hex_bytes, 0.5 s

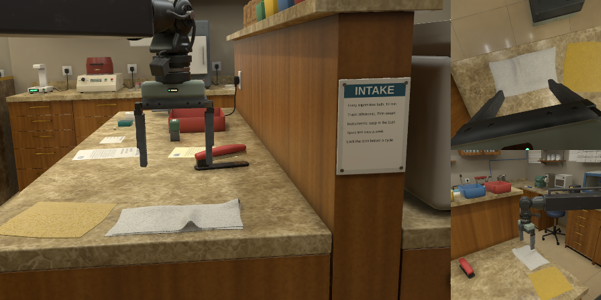R -97 194 831, -1 100 0, -100 -1 -7, 110. Camera 1207, -1 21 98, 100 3 0

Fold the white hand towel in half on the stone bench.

done
